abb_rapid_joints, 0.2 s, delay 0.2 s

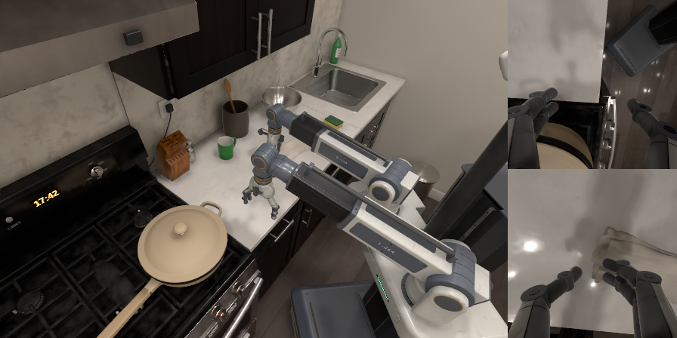R joints 48 95 97 -1 -95 74, 390 -557 59, -2 -1 -100, -53 -85 2, 29, tips 0 -23 145, 12 23 147, -12 22 147. L joints -37 104 160 0 -103 -7, 502 -175 156, 1 -2 -100, -71 70 -2, 100, tips 0 59 145, 12 -58 147, -12 -58 147. Torso joints 665. Camera 610 447 952, -9 -71 -69, -99 11 2
T_ROB_R: MoveAbsJ [48.2,94.8,97.1,-1.1,-95.0,73.8], vmax, fine, tool0;
T_ROB_R: g_MoveTo 28.7;
T_ROB_R: Set_thumb [0.0,-23.4,145.2];
T_ROB_R: Set_index [11.5,22.6,146.6];
T_ROB_R: Set_middle [-11.5,22.2,146.8];
T_ROB_L: MoveAbsJ [-37.2,104.0,159.7,0.3,-102.8,-7.5], vmax, fine, tool0;
T_ROB_L: g_MoveTo 100.4;
T_ROB_L: Set_thumb [0.0,59.1,145.4];
T_ROB_L: Set_index [11.5,-58.4,146.9];
T_ROB_L: Set_middle [-11.5,-58.3,146.8];
Set_torso [665.4];

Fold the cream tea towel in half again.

T_ROB_R: MoveAbsJ [48.3,94.8,92.7,-1.1,-94.9,91.2], vmax, fine, tool0;
T_ROB_R: g_MoveTo 28.8;
T_ROB_R: Set_thumb [0.0,-23.7,145.3];
T_ROB_R: Set_index [11.5,22.4,147.0];
T_ROB_R: Set_middle [-11.5,22.6,146.9];
T_ROB_L: g_MoveTo 100.5;
T_ROB_L: Set_thumb [0.0,59.3,145.3];
T_ROB_L: Set_index [11.5,-58.5,147.0];
T_ROB_L: Set_middle [-11.5,-58.8,146.9];
